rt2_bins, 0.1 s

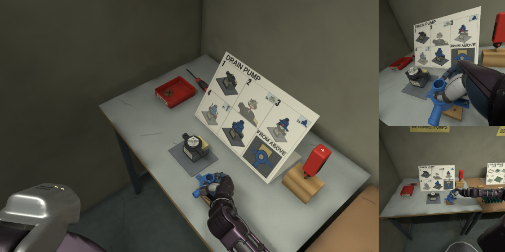R 478 -20 123, 23 76 -61, 95 -30 0, 15, tips 12 21 104, 12 58 105, 5 38 52, -8 35 48, -18 35 43. Base. Camera 85 -197 891, 54 35 -77, 54 -84 0

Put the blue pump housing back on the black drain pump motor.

0 128 128 128 128 128 128 255 128 128 128 128 128 128 128 128 128 128 128 128 128 128 128 128 128 128
